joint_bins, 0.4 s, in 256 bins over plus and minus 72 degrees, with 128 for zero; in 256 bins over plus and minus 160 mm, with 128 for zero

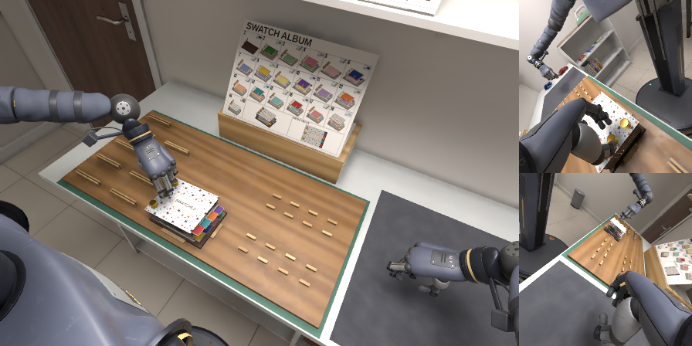R joints 70 74 -80 78 124 -80 -94, 465 -433 114, 0 0 -100, 0 100 0, 17, tips 17 24 107, 17 69 107, 6 43 74, -10 40 66, -22 39 60. L joints 80 65 -96 110 120 -63 -77, 397 212 110, -2 -4 -100, 32 95 -5, 28, tips 15 -25 124, 24 -68 125, 6 -69 125, -10 -40 66, -22 -39 59. Torso joints 701. Base. Camera 92 -241 748, 58 29 -76, 48 -87 3

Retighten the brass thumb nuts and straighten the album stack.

128 128 128 128 128 128 128 46 128 128 128 128 128 128 128 128 128 128 128 128 128 128 128 128 126 124 124 129 132 124 75 128 128 128 128 128 128 128 128 128 128 128 128 128 128 128 128 128 128 128
